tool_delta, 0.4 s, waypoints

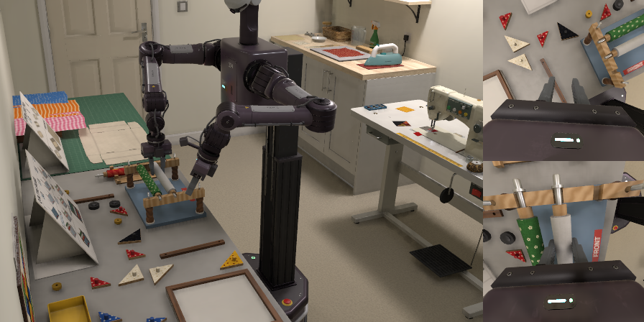R -318 888 1882, 0 100 1, 91 0 41, 31. L -154 782 1529, -42 91 6, 12 0 99, 34. Base. Camera 997, 1 41 91, 100 -1 0

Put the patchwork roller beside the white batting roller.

R500500500500500500515 L500501500 B500500500
